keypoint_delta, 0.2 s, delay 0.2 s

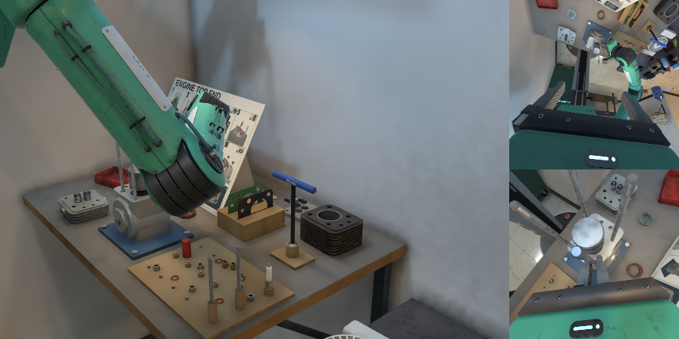R -219 489 1121, -57 82 6, 10 0 99, 10. L -169 52 1317, -28 83 -48, 79 -9 -61, 110. Base. Camera 610, 0 38 93, 100 1 0

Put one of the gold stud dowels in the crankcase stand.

R499500500499499484502499514 L500500500 B500500500
